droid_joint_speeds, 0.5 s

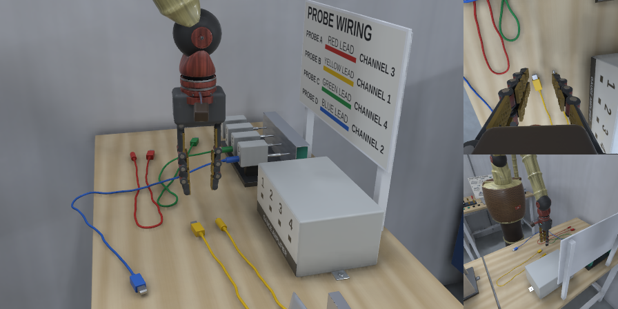R joints 11 43 35 72 1 30 -85, 648 -118 94, 0 1 -100, 95 -30 0, 40. Torso joints 411. Camera 324 -892 515, 41 82 -40, 89 -45 0

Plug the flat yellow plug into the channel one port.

[0.13, 0.07, 0.06, 0.00, 0.04, -0.13, -0.57, 0.69, 0.000]
